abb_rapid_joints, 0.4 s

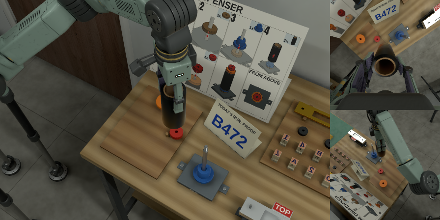R joints -34 119 74 67 67 115 108, 763 -43 294, -1 0 -100, 50 -87 -1, 56. Torso joints 581. Camera 871 -544 1005, -14 54 -83, 98 19 -4
MoveAbsJ [-34.4,118.7,73.9,67.4,67.4,114.5,107.9], vmax, fine, tool0;
g_MoveTo 55.5;
Set_torso [580.8];

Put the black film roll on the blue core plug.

MoveAbsJ [-19.6,120.9,83.4,46.7,70.6,115.3,116.8], vmax, fine, tool0;
g_MoveTo 47.2;
Set_torso [582.3];
